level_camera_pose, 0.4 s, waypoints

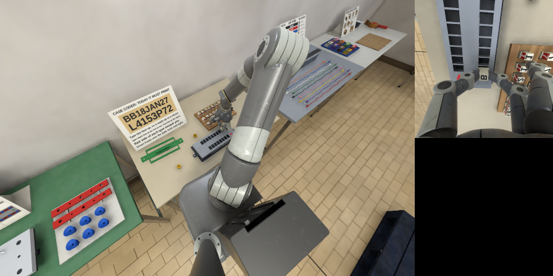R 106 786 583, -1 100 1, -60 -1 80, 15, tips 0 -20 176, 30 97 176, 0 18 178, -30 97 176. Base. Camera 872, 0 85 53, 100 0 0
R526696396499600501440499580015t500500500i500500500m500500500r500500500 B500500500

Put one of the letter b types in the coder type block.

R526699396499600501439499579000t500508497m500486495 B499500500
